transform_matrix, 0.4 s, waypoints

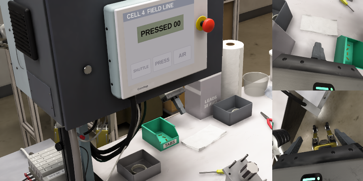R 341 11 296, 0 0 -100, 0 -100 0, 110. L 289 573 78, 45 52 -73, 76 -65 0, 0. Camera 2001 717 1033, -88 -18 -44, -17 98 -6
right matrix: 1.000 0.000 0.001 0.341 0.000 -1.000 0.001 0.011 0.001 -0.001 -1.000 0.296; gripper: 0.110
left matrix: 0.475 0.759 0.445 0.289 0.558 -0.651 0.515 0.573 0.681 0.004 -0.733 0.078; gripper: 0.000

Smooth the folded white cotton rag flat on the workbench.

left matrix: 0.228 0.705 0.671 0.203 0.233 -0.709 0.666 0.536 0.945 0.005 -0.326 0.045
